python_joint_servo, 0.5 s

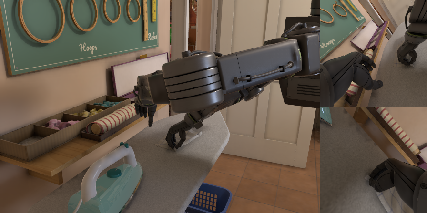R joints 44 18 -80 98 10 -74 70, 474 37 890, 5 1 -100, 98 21 5, 1, tips 14 37 100, 18 49 103, 3 53 103, -10 52 102, -23 53 92. L joints 78 65 -96 112 81 -25 -2, 511 169 1043, 17 -20 -97, -62 74 -26, 39, tips 13 -13 105, 18 -65 105, 3 -65 105, -11 -66 102, -23 -68 92. Torso joints 834. Base. Camera 37 911 1366, 48 -82 -30, -87 -50 0
right.servo_j([0.774, 0.309, -1.402, 1.707, 0.169, -1.286, 1.217])
right.gripper.move(0.001)
right.move_thumb(0.014, 0.037, 0.100)
right.move_index(0.018, 0.049, 0.103)
right.move_middle(0.003, 0.053, 0.103)
right.move_ring(-0.010, 0.052, 0.102)
right.move_little(-0.023, 0.053, 0.092)
left.servo_j([1.367, 1.136, -1.674, 1.961, 1.410, -0.431, -0.042])
left.gripper.move(0.039)
left.move_thumb(0.013, -0.013, 0.105)
left.move_index(0.018, -0.065, 0.105)
left.move_middle(0.003, -0.065, 0.105)
left.move_ring(-0.011, -0.066, 0.102)
left.move_little(-0.023, -0.068, 0.092)
torso.move(0.834)
base.move(0.000, 0.000, 0.000)

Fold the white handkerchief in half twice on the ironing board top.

right.servo_j([0.778, 0.302, -1.398, 1.685, 0.173, -1.273, 1.211])
right.gripper.move(0.000)
right.move_thumb(0.016, 0.052, 0.094)
right.move_index(0.017, 0.038, 0.100)
right.move_middle(0.003, 0.046, 0.103)
right.move_ring(-0.010, 0.048, 0.102)
right.move_little(-0.023, 0.050, 0.092)
left.servo_j([1.367, 1.135, -1.674, 1.959, 1.412, -0.431, -0.044])
left.move_thumb(0.013, -0.014, 0.105)
left.move_ring(-0.011, -0.065, 0.102)
left.move_little(-0.023, -0.067, 0.092)
